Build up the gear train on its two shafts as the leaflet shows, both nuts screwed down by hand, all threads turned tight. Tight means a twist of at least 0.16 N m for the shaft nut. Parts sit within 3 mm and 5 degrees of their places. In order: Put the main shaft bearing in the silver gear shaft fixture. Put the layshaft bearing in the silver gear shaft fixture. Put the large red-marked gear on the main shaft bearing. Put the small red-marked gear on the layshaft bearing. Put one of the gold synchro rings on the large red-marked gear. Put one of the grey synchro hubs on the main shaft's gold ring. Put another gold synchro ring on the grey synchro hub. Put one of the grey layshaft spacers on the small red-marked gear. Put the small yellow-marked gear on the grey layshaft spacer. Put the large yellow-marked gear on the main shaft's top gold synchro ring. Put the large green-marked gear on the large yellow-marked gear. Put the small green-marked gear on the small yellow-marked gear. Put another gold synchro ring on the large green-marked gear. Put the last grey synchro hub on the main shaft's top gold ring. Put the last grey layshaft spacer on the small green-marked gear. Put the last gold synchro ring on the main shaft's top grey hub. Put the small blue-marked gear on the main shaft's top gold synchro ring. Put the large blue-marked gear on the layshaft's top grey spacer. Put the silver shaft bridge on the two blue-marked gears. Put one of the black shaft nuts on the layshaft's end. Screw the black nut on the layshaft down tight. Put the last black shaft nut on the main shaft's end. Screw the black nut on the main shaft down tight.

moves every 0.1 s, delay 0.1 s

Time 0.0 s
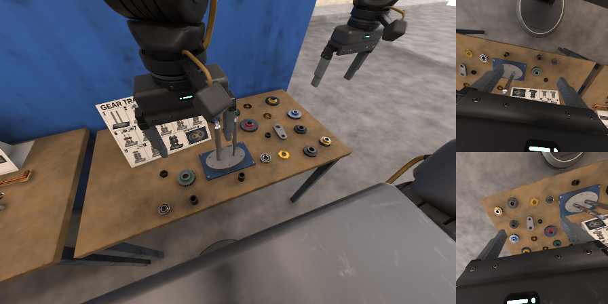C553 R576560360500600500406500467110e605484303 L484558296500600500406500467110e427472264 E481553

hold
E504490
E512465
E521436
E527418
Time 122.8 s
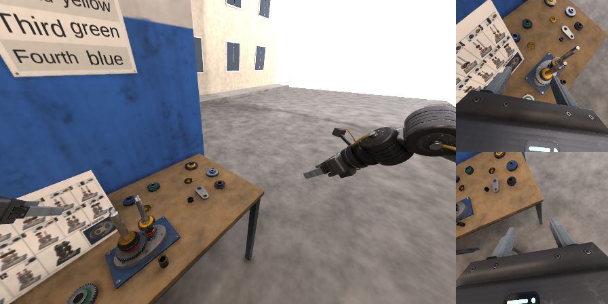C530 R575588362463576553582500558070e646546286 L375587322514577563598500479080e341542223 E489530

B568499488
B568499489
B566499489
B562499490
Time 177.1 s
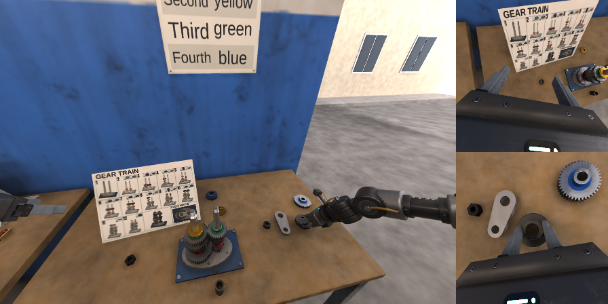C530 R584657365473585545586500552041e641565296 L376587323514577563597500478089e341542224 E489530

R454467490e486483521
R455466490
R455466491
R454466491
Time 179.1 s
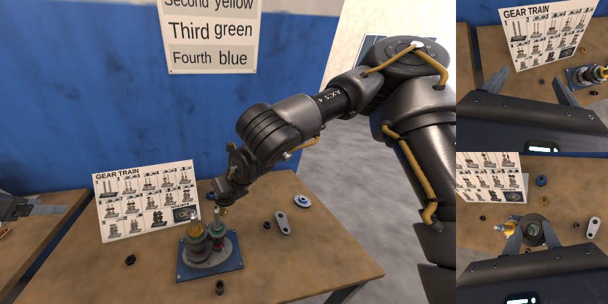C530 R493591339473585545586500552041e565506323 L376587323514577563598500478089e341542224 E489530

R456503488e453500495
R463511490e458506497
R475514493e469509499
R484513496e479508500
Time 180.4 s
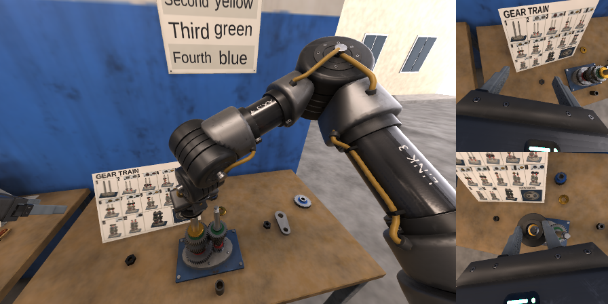C530 R470596333472585545586500552041e539509321 L376587323514577563597500478089e341542224 E489530

R500510500
R500512500
R500513499
R500514499
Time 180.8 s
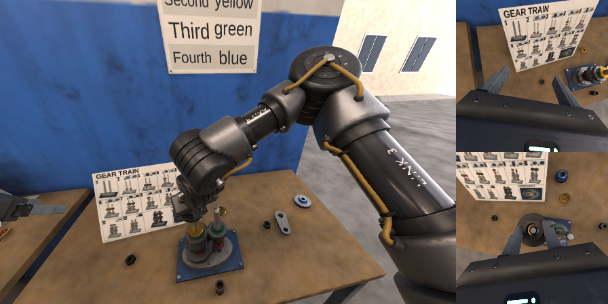C530 R470601333472585545586500552041e537512323 L376587323514577563597500478089e341542224 E489530

R501520499
R499529499
R499532499
R499530499
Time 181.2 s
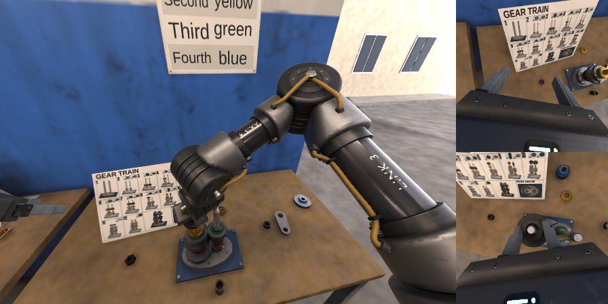C530 R470610332473585545586500552041e533518325 L376587323514577563597500478089e341542224 E489530

R499523499
R500516499e495511503
R500506499e497503500
Re500500500
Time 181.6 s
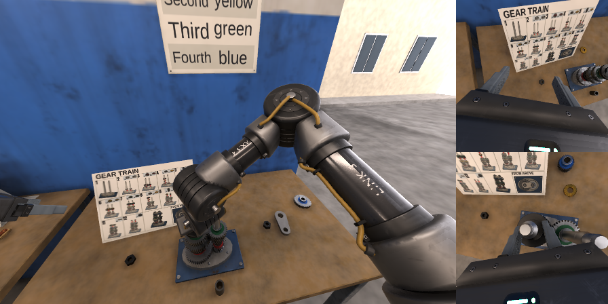C530 R470620332473585545586500552041e530526328 L376587323514577563597500478089e341542224 E489530

R500501499
hold
hold
R500499500500500500500
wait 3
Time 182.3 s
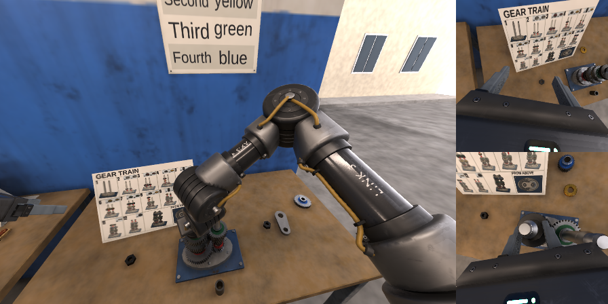C530 R470620332472585545586500552041e530526328 L376587323514577563597500478089e341542224 E489530

R500500500500500500514
R500500500500500500512
hold
hold
R503500496
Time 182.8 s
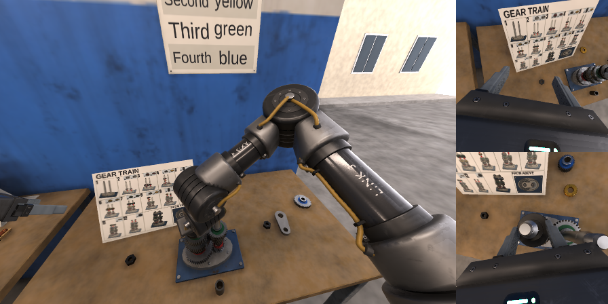C530 R470620332472585545586500552053e530526328 L376587323514577563597500478089e341542224 E489530

R509500485
R514501477500497500500
R515505476501492501500
R513509478502487501500
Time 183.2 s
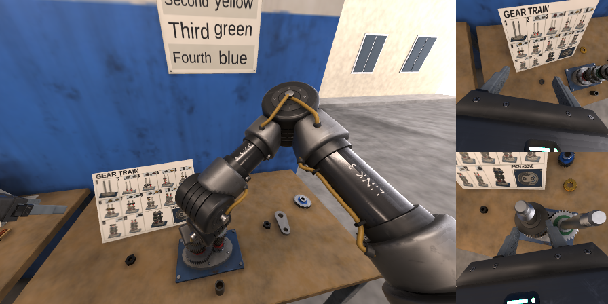C530 R474621326471585545584500554053e529525327 L376587323515577563597500478089e341542224 E489530

R510512483502484501500
R507514485502482502500
R506514487502482502500
R505514487502482502500
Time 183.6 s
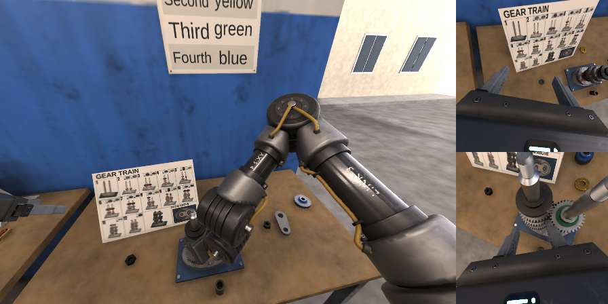C530 R477626318459582539569500573053e534530331 L376587323515577563597500478089e341542224 E489530

R504514488501482502500
R503514489501482503500
R504514491501482503500e547543514
R505515491501482503500
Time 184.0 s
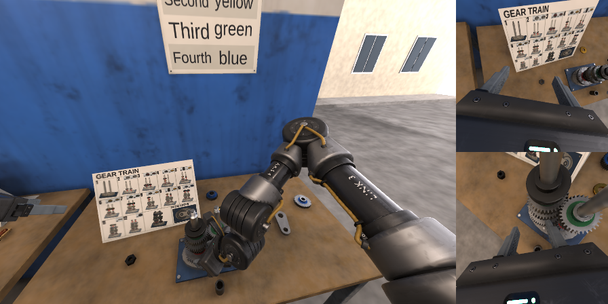C530 R479632313447580528548500588053e547545338 L376587323515576563597500478089e341542224 E489530

R505514491501482503500
R505514490501482503500
R505513490501482503500
R506514490500482503500
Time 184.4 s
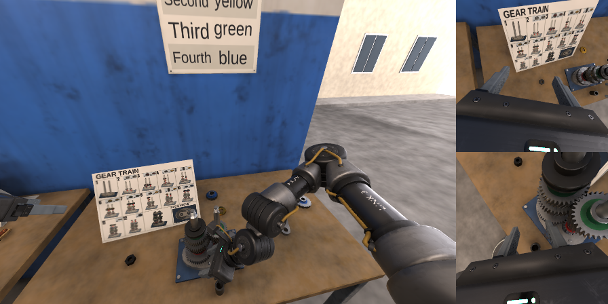C530 R481638309439578515524500597053e568564340 L376587323515577563597500478089e341542224 E489530

R507513491500482503500
R509513491500482504500
R511513492500481504500
R512514493500482503500
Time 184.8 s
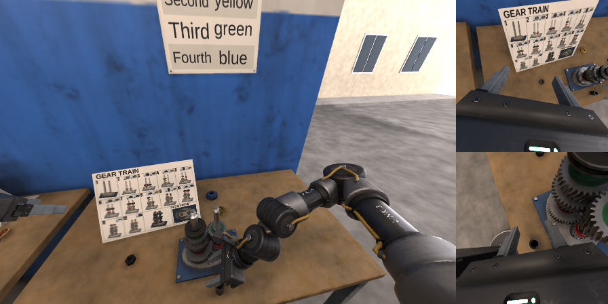C530 R485644306434575498498500600053e584578336 L376587323515576563597500478089e341542224 E489530

R512514495500482503500
R511517495499482503500e516508492
R507518497499484503500
R504516499499487502500
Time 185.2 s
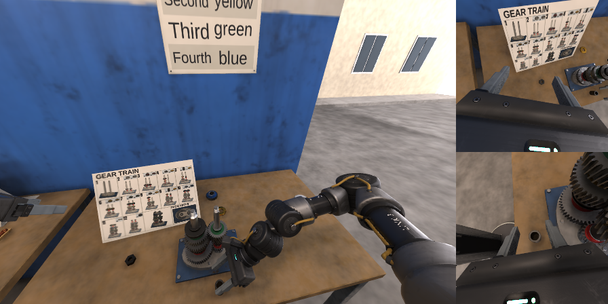C530 R489650303433572480472500596053e594584332 L376587323514577563597500478089e341542224 E489530

R502510499
hold
hold
R500499500
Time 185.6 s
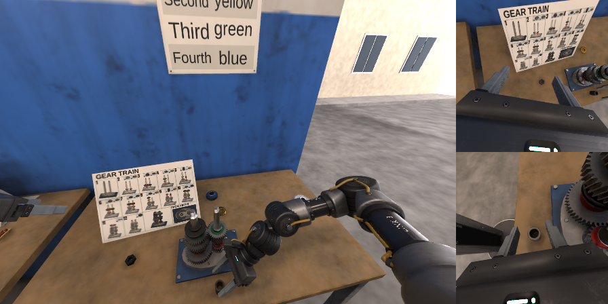C530 R490654303434571474464500593053e595586331 L376588323514577563597500478089e341542224 E489530

R500500500
R500506500
R501514500
R501518500
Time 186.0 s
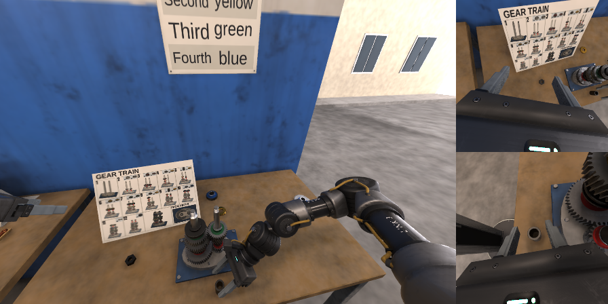C530 R490656303434571474464500593053e594587331 L376588323514577563597500478089e341542224 E489530

R501517500
R500512500
R500508500
R500504499
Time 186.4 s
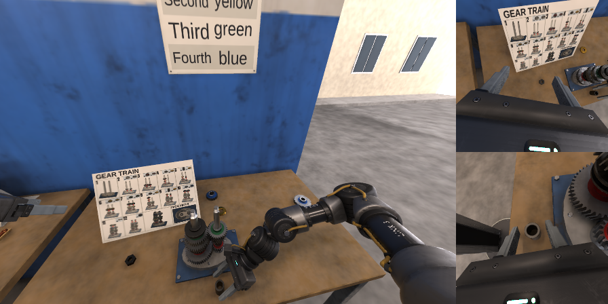C530 R490662303434571474464500593053e594591329 L376588323514577563597500478089e341542224 E489530

hold
hold
R500500500500500500460
R500500500500500500460
R500500500500500500460
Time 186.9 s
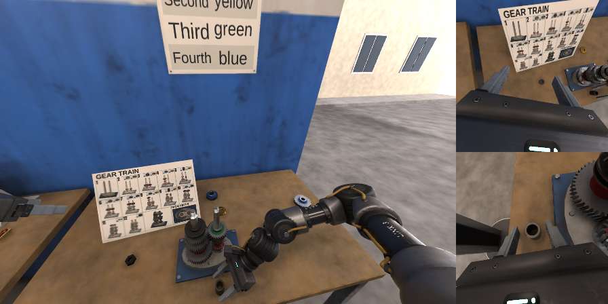C530 R490662303434571474464500593053e594592329 L376588323514577563597500478089e341542224 E489530

R500500500500500500463
hold
hold
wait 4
R500487502
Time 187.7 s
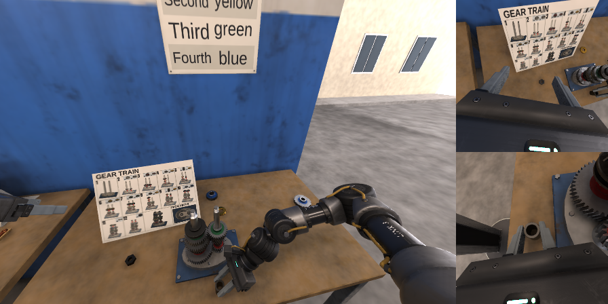C530 R490662303434571474464501593030e594592329 L376588323514577563597500478089e341542224 E489530

R500471503
R500456504e503468509
R500448505e503461509
R501445506e504459507
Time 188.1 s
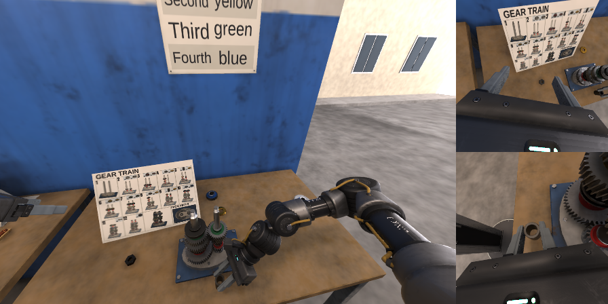C530 R490652304434571475464500593029e595584331 L376587323514577563597500478089e341542224 E489530

R501445507e505457505
R501445508
R500444509
R499445511
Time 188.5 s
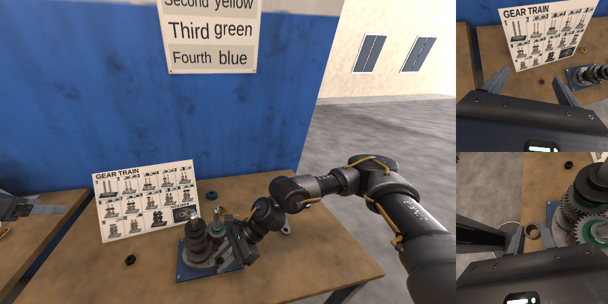C530 R491629307434571475464500593029e597567333 L376587323514577563597500478089e341542224 E489530

R499447513
R498446517e503460495
R498448520
R497451525
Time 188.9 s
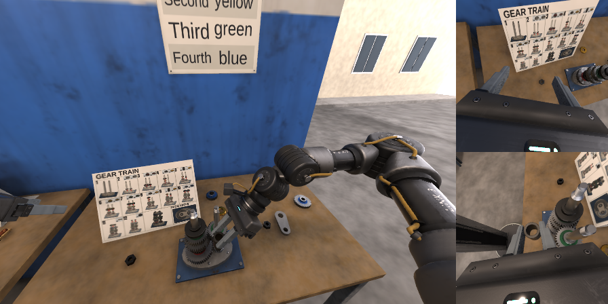C530 R490606313434571474464501593029e598550332 L376587323514577563597500478089e341542224 E489530

R496458530
R495474536
R494491537
R495506529
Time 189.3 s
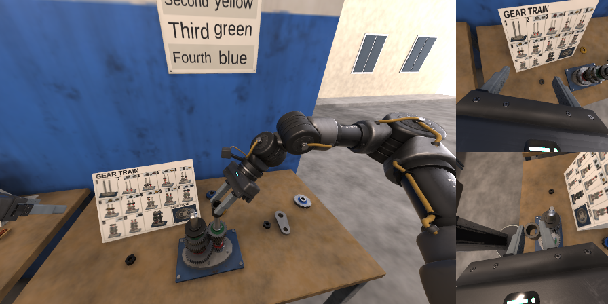C530 R489589325434571474464501593029e597540331 L376587323514576563597500478089e341542224 E489530

R497514517
R499511507
hold
R500500500
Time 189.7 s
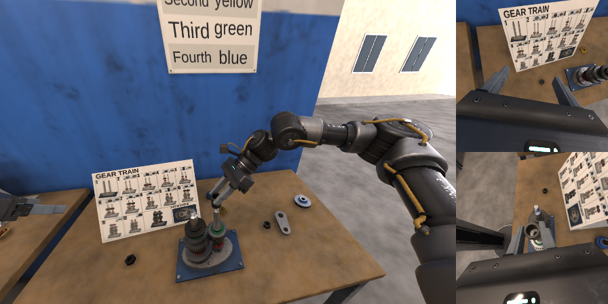C530 R487592333434571474464501593030e594542332 L376587323514577563597500478089e341542224 E489530

hold
hold
R500503500
R501507500
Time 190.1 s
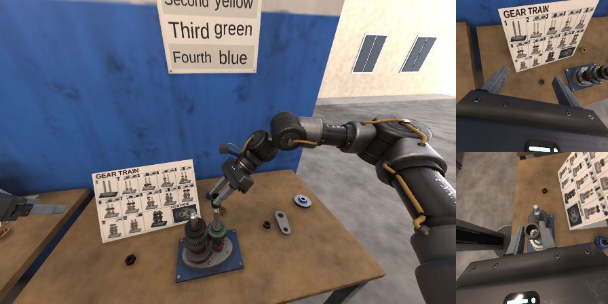C530 R487592334434571474464500593030e594542332 L376587323514577563597500478089e341542224 E489530

R501510500
R500510501
R499511501
R499512500e499503501
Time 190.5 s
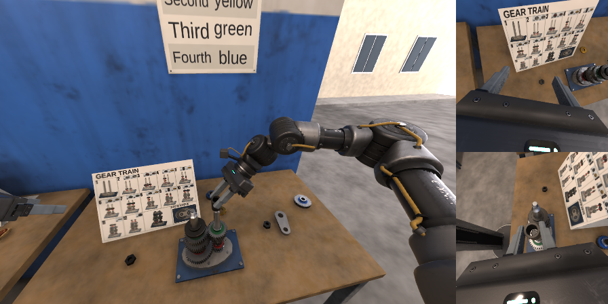C530 R487597334434571474464500593030e594544333 L376587323514577563597500478089e341542224 E489530

R500513499
R501514499
R501518500
R500523500
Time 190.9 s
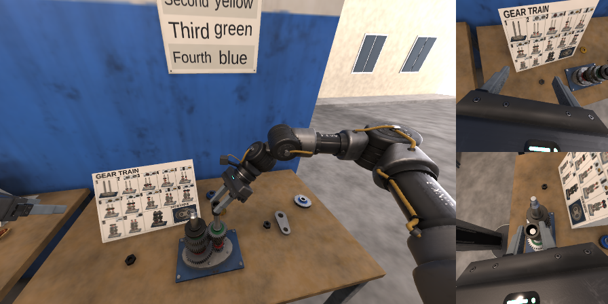C530 R487602334434571474464500593030e594546333 L376587323514577563597500478089e341542224 E489530

R500527499
R500530499
R500528499
R500523499
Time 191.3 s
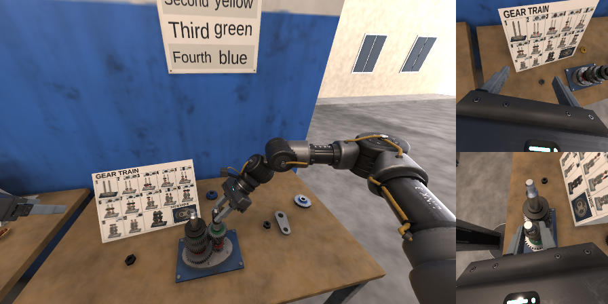C530 R487614334434571474464501593030e593553334 L376587323514577563597500478089e341542224 E489530

R500516499
R500510499
R500505499
hold
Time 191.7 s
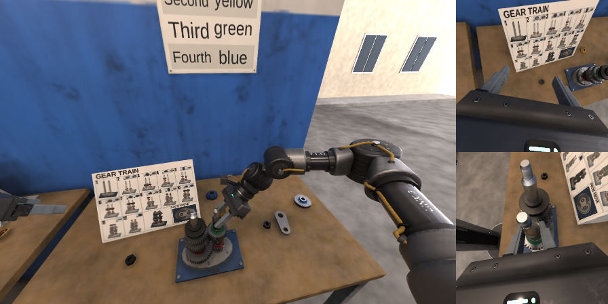C530 R487620334434571474464500593030e593558335 L376587323514577563597500478089e341542224 E489530

hold
R500500500
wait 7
R500500500500500500514
hold
hold
hold
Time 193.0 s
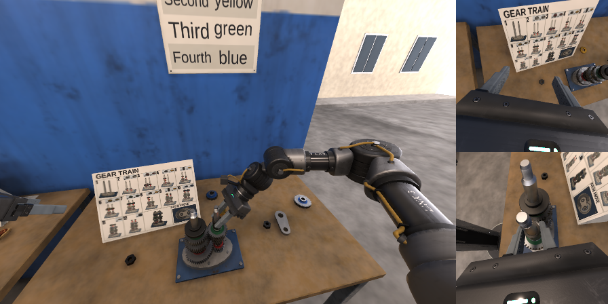C530 R487620334434571474464501593036e593558335 L376587323514577563597500478089e341542224 E489530

R503499501500501500500
R513495506500504500500
R524491512501508500500
R533491520501513500500
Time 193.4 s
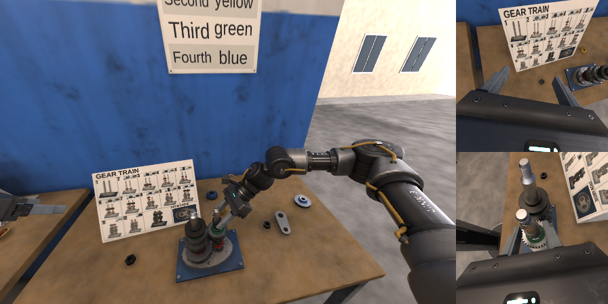C530 R489619335434571476466501594044e595558334 L376587323515577563597500478089e341542224 E489530

R536496526500517500532
R532504529499518500500
R524511531500519500500
R515518533500519500500
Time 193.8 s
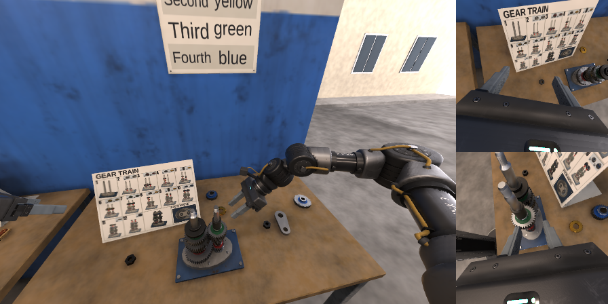C530 R503618345430571491488500599044e609558328 L376587323514576563597500478089e341542224 E489530

R507522533500519500500
R501523532500519500500
R495523531501519500500e491512505
R490522531501520500500
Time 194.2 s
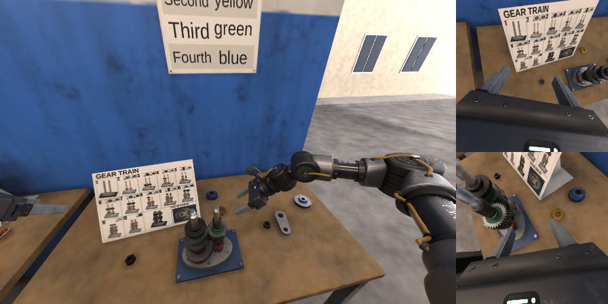C530 R507626358430571510515501599076e611564326 L376587323514577563597500478089e341542224 E489530

R486521529500519500500
R483520528500519500500
R481521528501519500500
R479524527501520500500
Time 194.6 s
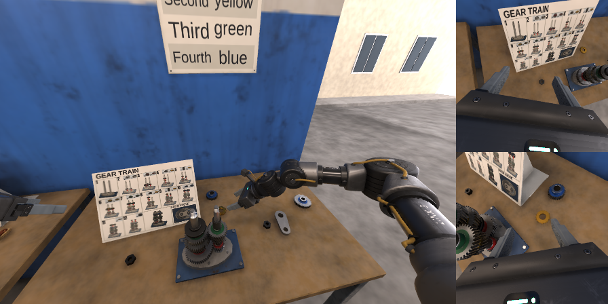C530 R502635371436571529542501591076e603570330 L376587323514577563597500478089e341542224 E489530

R477527525500520500500
R477530520500518500500
R478532516501516500500
R483529511501513500500
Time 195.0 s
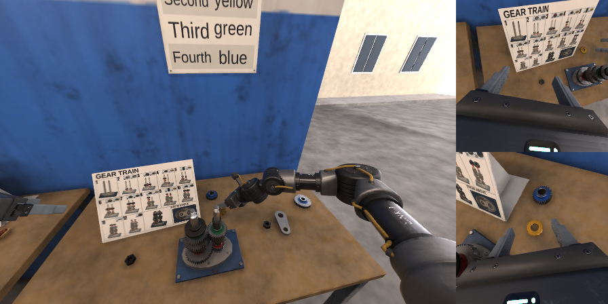C530 R493646382446571545565501576076e590578334 L376587323514577563598500478089e341542224 E489530

R488522506501510500500
R494511503
hold
R500500500
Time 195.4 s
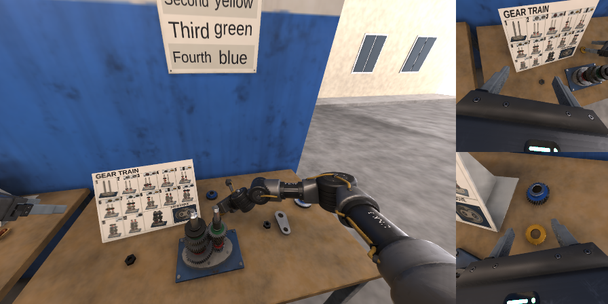C530 R488656385453571553575500566076e580586335 L376587323514577563597500478089e341542224 E489530

hold
hold
R500506500
R500517500
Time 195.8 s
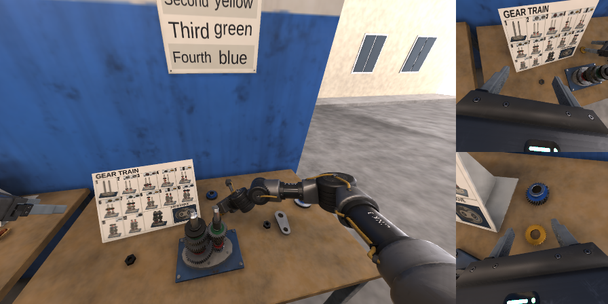C530 R488656385453570553575500566076e580586335 L376587323514577563597500478089e341542224 E489530

R500523499
R500520499
R500515500e495505499
R500510500e496503500
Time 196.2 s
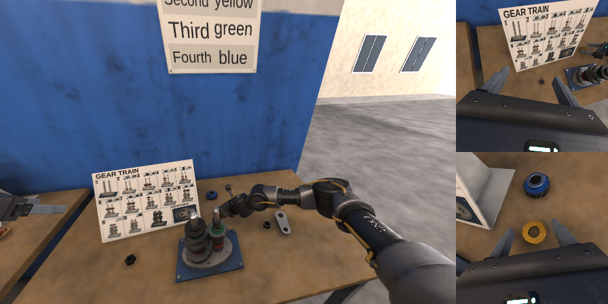C530 R488664385453571553575500566076e579590334 L376587323514577563597500478089e341542224 E489530

R500506500
R500504500
R500502500
R500501500
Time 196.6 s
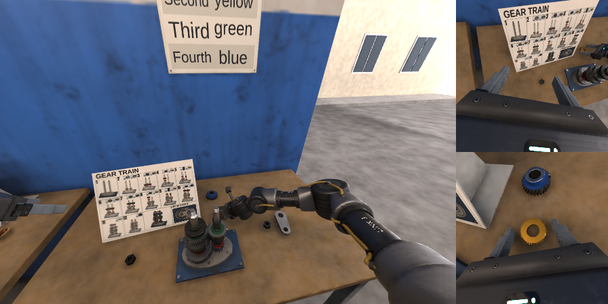C530 R488666385453570553575500566076e578591334 L376587323514577563597500478089e341542224 E489530

hold
R500500500500500500460
hold
hold
hold
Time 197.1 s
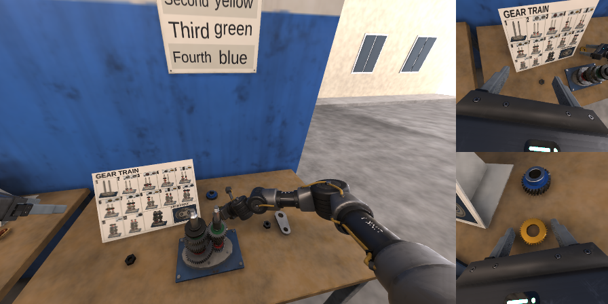C530 R488667385453570553575500566067e578592334 L376587323514577563597500478089e341542224 E489530

hold
hold
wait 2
R500485495
R501470490
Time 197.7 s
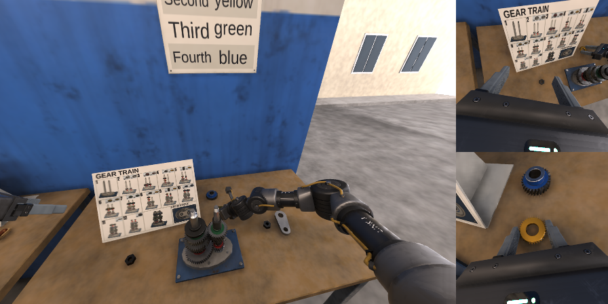C530 R488667385453570553575500566053e578592334 L376587323514577563597500478089e341542224 E489530

R503455486
R505449482
R504445484499501500500
R502445487
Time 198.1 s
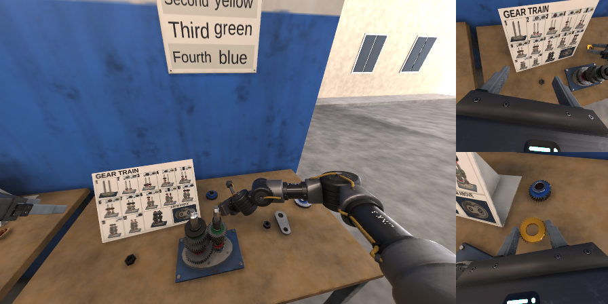C530 R489650379453570553575500566053e583583335 L376587323514577563597500478089e341542224 E489530

R498443490500502500500e495458506
R495442492500503500500e489456506
R491443491500504499500
R487444488500504499500
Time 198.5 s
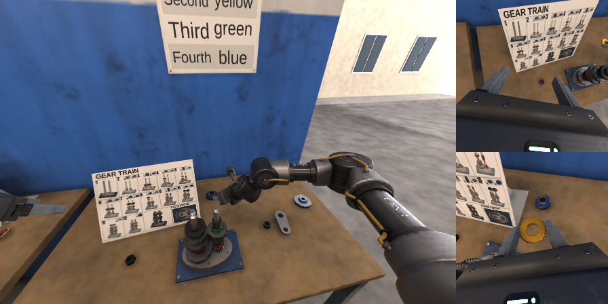C530 R489627375454570554577500564053e583567338 L376587323514577563597500478089e341542224 E489530

R483447482500504500500
R480452474500504500500e466451500
R479458465500504500500e459440495
R478465459500504500500e453430487
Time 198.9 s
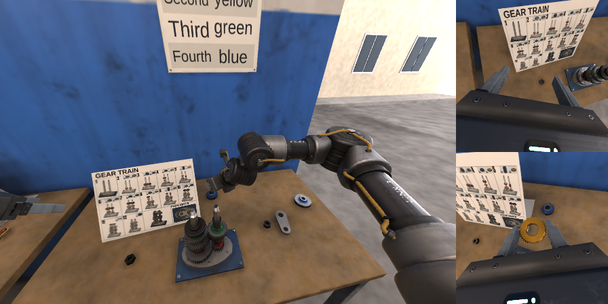C530 R483606367457570557580500560053e572548339 L376586323514577563597500478089e341541224 E489530

R479475453500504499500e448429478
R481484450499504499500e443434470
R484493450499504499500e443445466
R486500454500503500500e446459466
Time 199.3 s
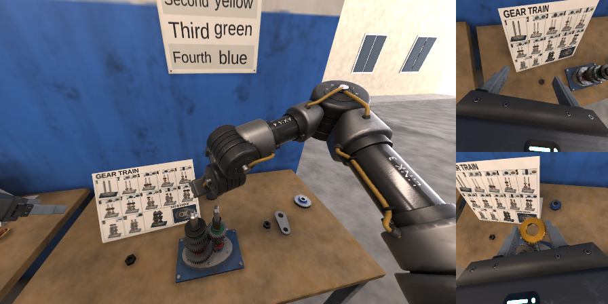C530 R474595349461571559583500555053e552521331 L376587323514577563597500478089e341542224 E489530

R490507466500502500500e457478475
R494510477e468488481
R498507489
hold
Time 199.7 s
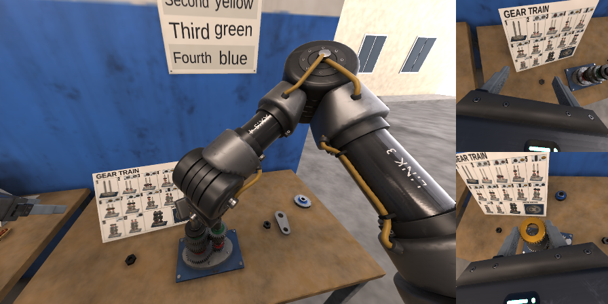C530 R470597334463571560585500552053e533509320 L376587323514576563597500478089e341542224 E489530

hold
hold
R500500500
R500501499
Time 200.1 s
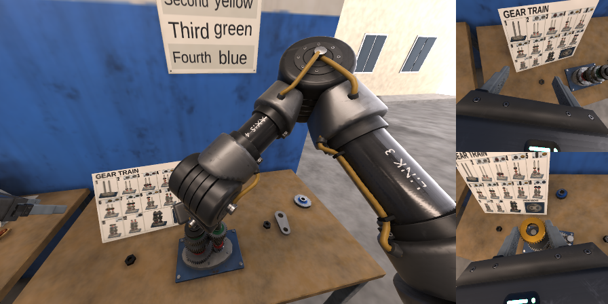C530 R469598333463571560585500552053e532509319 L376587323514577563597500478089e341542224 E489530

R501502498
R502503498
R501504499500501500500
R500506500
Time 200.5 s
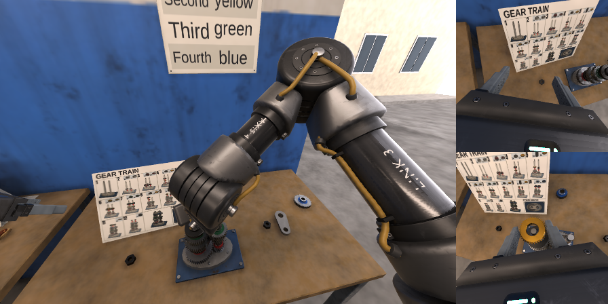C530 R470599332463571560585500552053e531509319 L376587323514577563597500478089e341542224 E489530

R500508500
R500510500
R500511500
R501513500
